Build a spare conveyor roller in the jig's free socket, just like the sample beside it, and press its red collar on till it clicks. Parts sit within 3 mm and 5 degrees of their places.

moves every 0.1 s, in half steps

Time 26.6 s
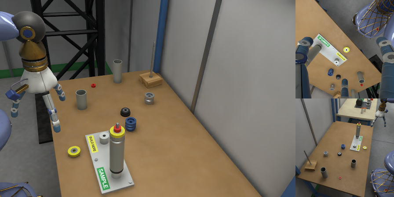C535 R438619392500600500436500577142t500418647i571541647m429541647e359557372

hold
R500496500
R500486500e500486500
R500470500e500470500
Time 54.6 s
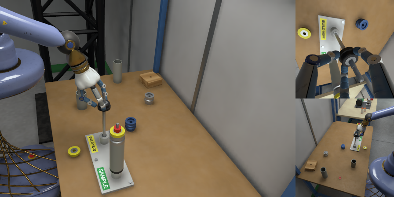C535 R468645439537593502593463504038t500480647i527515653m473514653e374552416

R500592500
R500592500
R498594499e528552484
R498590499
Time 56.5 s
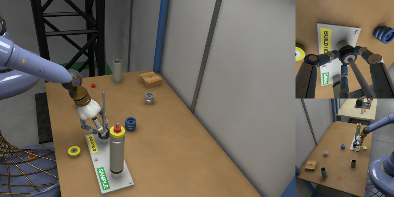C535 R468678439537593502593463504042t500478647i530515653m472515653e385572411

R494432501t500492500i503503497m496503497
R494410501t500488500i502503495m496503495
R493396499t500485500i504504496m495504496
R492392501t500484500i507505497m492505497
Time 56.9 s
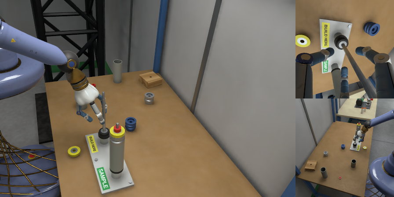C535 R467660439537593501593463504056t500465647i532518648m468517648e379559414

R492390501500500503500t500488500i508505498m492505498
R493388502t500494500i505503499m495503499
R494390511t500499500
R494396523500498503500t500502500
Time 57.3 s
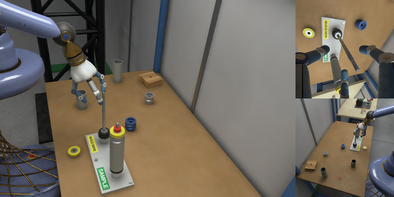C535 R465634440536593501593464504074t500454647i539522647m461522647e370548419

R497420554501498506500
R501446582501500508500t500501500
R506480602501500511500e548474533
R506508607501498511500e565484534
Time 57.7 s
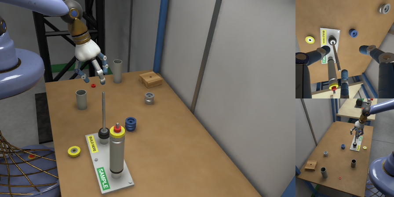C535 R465625458531595501595469504073t500456647i539522647m461522647e374540426

R506524607500498510500e571488536
R506526607501500508500e574492542
R506526607501500508500e576498543
R508528609501500508500e579502548
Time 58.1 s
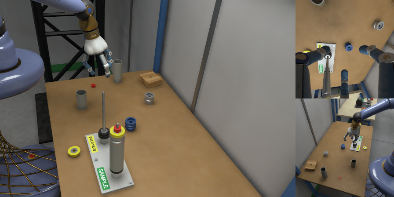C535 R467631481524597501597476504073t500456647i539522647m461522647e390538435

R507528606499498507500e580508551
R507526606499498507500
R506526607501498508500
R508526609501500508500
